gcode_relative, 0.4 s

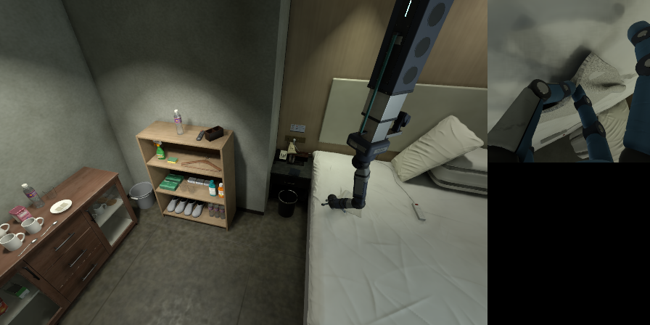R 145 179 15, 55 22 -81, 75 29 59, 0, tips 0 1 143, 89 0 145, 1 11 151, -90 0 145. Base. Camera -1132 -794 1529, 29 75 -60, 93 -37 0

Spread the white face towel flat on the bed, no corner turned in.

G91 G1 X-0.7 Y-0.1 Z0.0 A-0.3 B0.2 C-0.3 S0.2
